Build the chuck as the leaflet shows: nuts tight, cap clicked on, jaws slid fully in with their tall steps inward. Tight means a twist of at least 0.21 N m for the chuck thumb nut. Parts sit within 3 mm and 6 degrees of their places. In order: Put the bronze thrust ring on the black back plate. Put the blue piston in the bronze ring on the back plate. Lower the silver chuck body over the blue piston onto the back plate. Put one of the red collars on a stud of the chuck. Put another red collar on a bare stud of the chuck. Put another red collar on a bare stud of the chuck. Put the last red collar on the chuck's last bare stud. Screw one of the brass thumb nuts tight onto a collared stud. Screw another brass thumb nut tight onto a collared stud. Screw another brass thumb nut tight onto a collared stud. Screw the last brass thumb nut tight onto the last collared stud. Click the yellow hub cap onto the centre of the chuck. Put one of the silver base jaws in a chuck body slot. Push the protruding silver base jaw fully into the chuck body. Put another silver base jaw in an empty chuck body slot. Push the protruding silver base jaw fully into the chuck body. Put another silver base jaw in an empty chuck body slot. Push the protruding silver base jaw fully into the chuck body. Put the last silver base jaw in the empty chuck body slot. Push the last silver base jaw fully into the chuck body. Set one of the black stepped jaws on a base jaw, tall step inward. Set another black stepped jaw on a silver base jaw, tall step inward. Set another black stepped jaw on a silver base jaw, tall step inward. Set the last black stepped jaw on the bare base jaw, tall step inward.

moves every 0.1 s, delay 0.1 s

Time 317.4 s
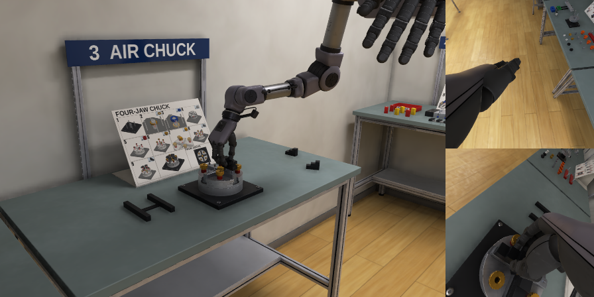C517 R509605562515598514429521432016t515532624i522564625m505563625r488543556l472540551e593536593 L566499403484587547548465580029t555396574i530357597m505346602r480356598l456380588e648505402

hold
R500502501498501501500
R500505501497501502500
R501508501498501502500
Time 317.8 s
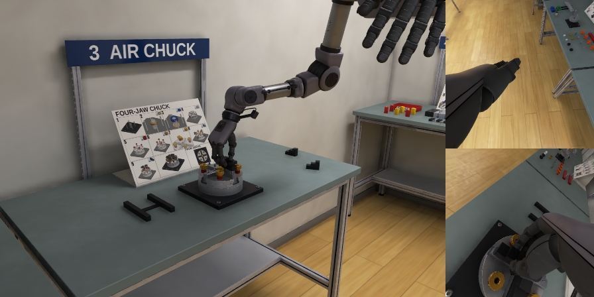C517 R509606563514598512428519433016t515532624i522564625m505563625r488543556l472540551e594535594 L566499403484587547548465580029t555396574i530357597m505346602r480356598l456380588e648505402

R500509500 Ll500501501
R500506499 Ll500498497
R500502500
hold
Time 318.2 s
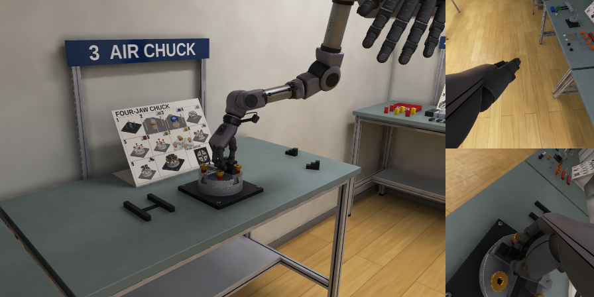C517 R509609562513598511428517433016t515532624i522564625m505563625r488543556l472540551e594536593 L566499403484587547548465580029t555396574i530357597m505346602r480356598l456381589e648505402

hold
R500500500t502519493i499488496m500489495
Rt500499500i500499500m500499500
Ri500501500m500501500
hold
